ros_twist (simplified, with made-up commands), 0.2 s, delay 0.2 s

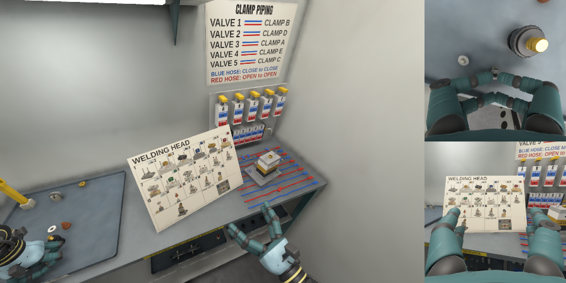R 356 -64 1012, 76 64 7, 64 -77 0, 112, tips 19 -66 131, 19 66 131, -19 66 131, -19 -66 131. L 172 551 865, 0 0 -100, 76 -65 0, 5, tips 19 10 108, 19 -11 109, -19 -6 109, -19 6 109. Base. Camera 135 15 1468, 77 12 -62, 16 -99 0

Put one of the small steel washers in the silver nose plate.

right_twist: {linear: {x: 0.000, y: 0.000, z: 0.000}, angular: {x: 0.00, y: 0.00, z: 0.00}}
right_gripper: {position: 0.112}
right_thumb: {thumb_x: 0.000, thumb_y: 0.000, thumb_z: 0.000}
right_index: {index_x: 0.000, index_y: 0.000, index_z: 0.000}
right_middle: {middle_x: 0.000, middle_y: 0.000, middle_z: 0.000}
right_ring: {ring_x: 0.000, ring_y: 0.000, ring_z: 0.000}
left_twist: {linear: {x: 0.002, y: -0.001, z: 0.021}, angular: {x: 0.00, y: 0.00, z: 0.00}}
left_gripper: {position: 0.000}
left_thumb: {thumb_x: 0.000, thumb_y: 0.000, thumb_z: 0.000}
left_index: {index_x: 0.000, index_y: 0.000, index_z: 0.000}
left_middle: {middle_x: 0.000, middle_y: 0.000, middle_z: 0.000}
left_ring: {ring_x: 0.000, ring_y: 0.000, ring_z: 0.000}
cmd_vel: {linear: {x: 0.000, y: 0.000}, angular: {z: 0.00}}
